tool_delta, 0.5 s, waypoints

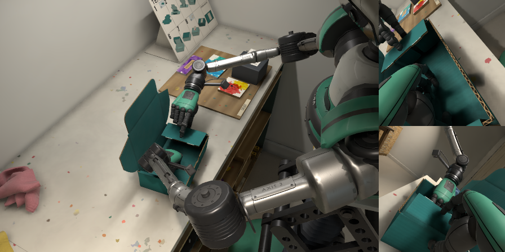R 6 827 825, -15 88 -46, -29 -48 -83, 34, tips 15 13 125, 15 81 126, 6 44 75, -10 40 67, -21 39 60. L -31 905 695, -1 100 -1, -35 -2 -94, 32, tips 16 -14 109, 16 -79 109, 6 -44 74, -10 -40 66, -22 -39 60. Base. Camera 906, 2 70 72, 100 -2 0

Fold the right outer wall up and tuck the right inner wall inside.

R499501505513500500482t500509499i501491498m500500496r500500495l500500496 L500500503499500500502t499499499i499495502m501500500r500501500l500500500 B500500500
